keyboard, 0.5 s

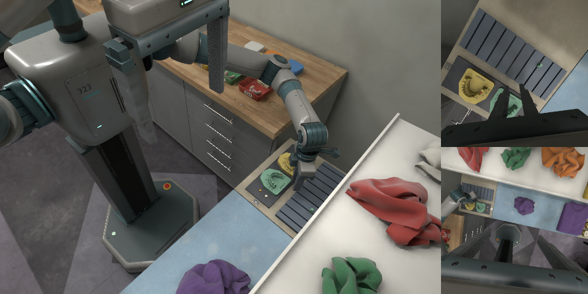R -52 264 292, 0 100 0, -65 0 -76, 128. L 276 845 516, 2 100 -3, -4 -3 -100, 28. Base. Camera 914, 0 77 63, 100 0 0

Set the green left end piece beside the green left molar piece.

L> d36 f6 s58 k3 q34
